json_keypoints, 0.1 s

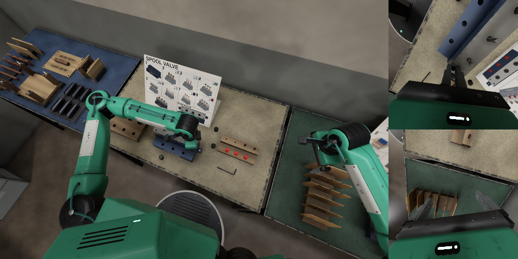R 507 -436 231, 0 0 -100, 95 32 0, 110. L 450 33 136, 0 0 -100, 92 39 0, 10. Base. Camera 209 -113 942, 36 18 -92, 31 -95 -7
{"right": {"points": [506.5, -435.8, 351.1, 445.1, -457.1, 231.1, 568.1, -415.1, 231.1]}, "left": {"points": [449.3, 33.9, 256.0, 463.4, 39.3, 136.0, 435.7, 27.6, 136.0]}, "base": [0.0, 0.0, 0.000]}

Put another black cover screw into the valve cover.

{"right": {"points": [506.5, -436.0, 351.0, 445.1, -457.2, 231.0, 568.1, -415.2, 231.0]}, "left": {"points": [449.4, 33.7, 255.1, 470.4, 38.4, 135.1, 427.9, 29.4, 135.2]}, "base": [0.0, 0.1, 0.000]}
